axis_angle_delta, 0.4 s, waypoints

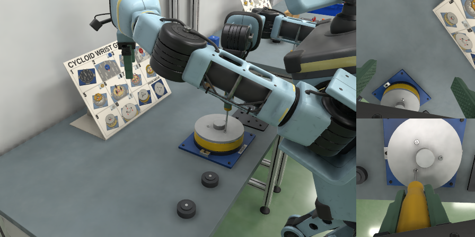R 355 37 187, 1 0 -100, 26 -97 0, 27. L 617 188 301, 0 0 -100, 60 -80 0, 110. Base. Camera 12 855 688, 46 -70 -54, -84 -54 0

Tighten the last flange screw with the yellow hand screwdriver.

right position: 0.1 0.0 -1.4; rotation: 0.00 0.03 -1.00 25.8; gripper: 0.0
left position: 0.1 0.0 0.0
base: 0.0 0.0 0.0
